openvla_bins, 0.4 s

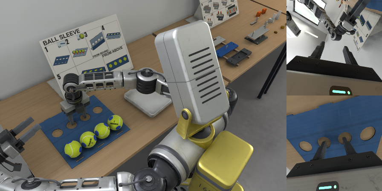R -286 102 1125, -6 71 70, 73 -45 51, 52. L -388 101 903, 67 -64 38, -66 -27 70, 60. Base. Camera 899, 6 -71 -70

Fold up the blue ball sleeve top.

127 130 130 128 128 128 115 128 128 128 128 128 128 139 128 128 128
